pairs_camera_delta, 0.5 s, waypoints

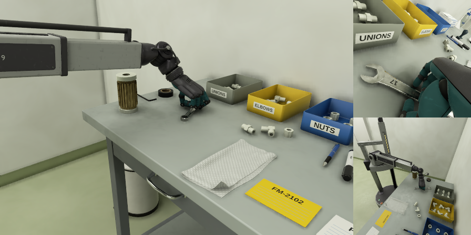R 64 -30 1018, 6 85 53, 90 18 -40, 11, tips 18 26 104, 18 70 105, 7 36 86, -9 31 78, -18 32 70. Camera 386, 0 -91 -41

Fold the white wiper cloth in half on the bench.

position x=+1 y=-45 z=-46 rotation rx=-0.2 ry=+0.6 rz=+0.2 grip=-1 thumb thumb_x=+0 thumb_y=+0 thumb_z=+0 index index_x=+0 index_y=+0 index_z=+0 middle middle_x=+0 middle_y=+0 middle_z=+1 ring ring_x=+0 ring_y=+0 ring_z=+0 little little_x=+0 little_y=+0 little_z=+1
